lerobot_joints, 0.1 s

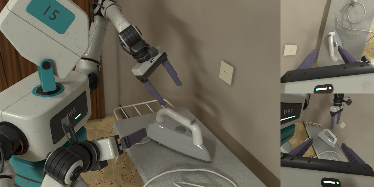R joints 51 38 -9 122 -69 84 -40, 364 -69 1131, 5 93 -36, 90 11 42, 128. L joints 2 143 35 124 -62 72 29, 403 264 1119, 51 23 -83, -31 -85 -42, 92. Torso joints 280. Camera 684 -701 1669, -34 81 -49, 92 39 0
{"right_j1.pos": 51.5, "right_j2.pos": 37.5, "right_j3.pos": -8.8, "right_j4.pos": 122.0, "right_j5.pos": -68.8, "right_j6.pos": 84.4, "right_j7.pos": -40.3, "right_grip.pos": 100, "left_j1.pos": 1.9, "left_j2.pos": 143.3, "left_j3.pos": 35.1, "left_j4.pos": 124.3, "left_j5.pos": -61.8, "left_j6.pos": 72.1, "left_j7.pos": 28.9, "left_grip.pos": 72, "t1.pos": 279.7}

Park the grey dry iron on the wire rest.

{"right_j1.pos": 51.5, "right_j2.pos": 37.5, "right_j3.pos": -8.8, "right_j4.pos": 122.0, "right_j5.pos": -68.8, "right_j6.pos": 84.4, "right_j7.pos": -40.3, "right_grip.pos": 100, "left_j1.pos": -12.8, "left_j2.pos": 146.7, "left_j3.pos": 42.9, "left_j4.pos": 119.4, "left_j5.pos": -64.4, "left_j6.pos": 78.5, "left_j7.pos": 33.3, "left_grip.pos": 72, "t1.pos": 279.7}
